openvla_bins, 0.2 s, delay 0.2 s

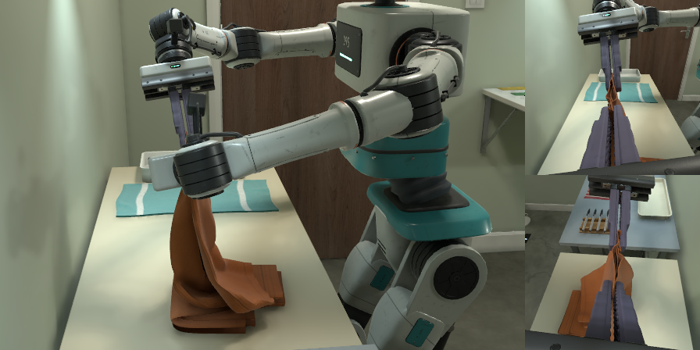R -128 -52 1168, 19 88 -43, -98 17 -8, 5. L -115 -20 1081, -16 -5 99, 97 -19 15, 5. Base. Camera 1344, 0 -95 -30

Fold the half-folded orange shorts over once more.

118 136 132 127 128 127 4 119 135 131 123 130 124 0 128 128 128
